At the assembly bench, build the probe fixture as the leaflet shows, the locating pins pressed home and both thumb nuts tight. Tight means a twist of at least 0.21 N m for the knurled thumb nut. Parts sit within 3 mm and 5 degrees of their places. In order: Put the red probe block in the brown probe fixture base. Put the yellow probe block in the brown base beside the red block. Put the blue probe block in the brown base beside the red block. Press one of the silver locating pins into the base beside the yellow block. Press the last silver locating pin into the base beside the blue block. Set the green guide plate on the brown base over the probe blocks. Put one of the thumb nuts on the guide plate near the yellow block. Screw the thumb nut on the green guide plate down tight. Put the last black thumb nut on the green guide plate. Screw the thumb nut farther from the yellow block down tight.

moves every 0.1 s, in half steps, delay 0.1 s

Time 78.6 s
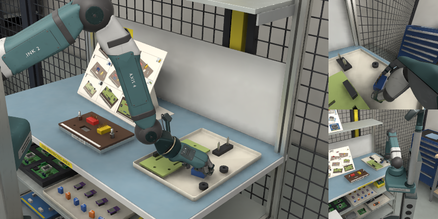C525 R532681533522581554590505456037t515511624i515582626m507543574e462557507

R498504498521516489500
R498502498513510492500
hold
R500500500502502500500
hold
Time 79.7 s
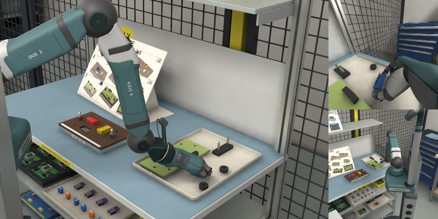C525 R531682532532573561586505449032t515515624i515579626m507543574e464560507

Rt500503500i500496500m500500499
Rt500501500i500499500m500500501
Rt500505500i500494500
Ri500494500
Rt500504500i500494500
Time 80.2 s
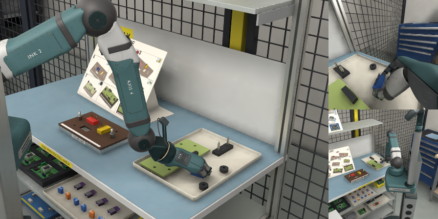C525 R531682532531574560586505449026t515518625i515575626m506543574e464559507

Ri500496499m500500499
Rm500500497
R500504500
R500506500m500500497
R500504500494496503500m500500498
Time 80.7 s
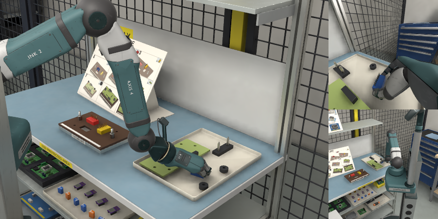C525 R531682532531574560586505449026t515518625i515573625m506543572e464560507

R500502502489492506500
R502500502481486509500
R505498503475480511500
R506496503473476512500
R505498503473476512500
